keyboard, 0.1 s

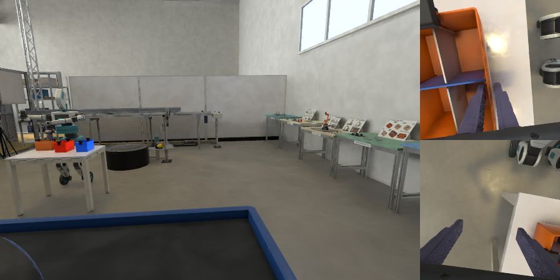R -2539 394 2966, 0 100 0, 99 0 12, 100. L -2207 550 2966, 0 100 0, -9 0 100, 17. Base. Camera 596, 0 19 98, 100 1 0

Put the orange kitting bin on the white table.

L> z11
